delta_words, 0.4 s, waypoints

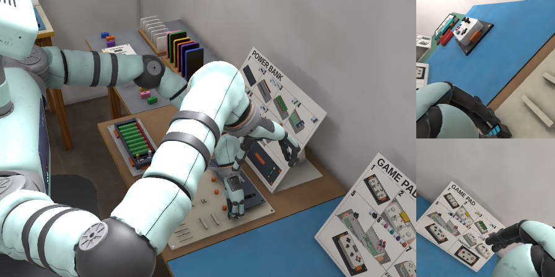R 111 575 639, 0 100 0, 97 0 24, 81, tips 13 -10 103, 18 89 104, 3 89 105. L 95 1044 945, 0 100 0, -44 0 90, 10, tips 13 -28 106, 21 -50 106, 6 -51 106. Base. Camera 1064, 1 63 77, 100 -2 0

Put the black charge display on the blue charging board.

R right 0 tipaway 0 L up 12 tipaway 0 close 10t501488495i498506497m499504497 B500500500
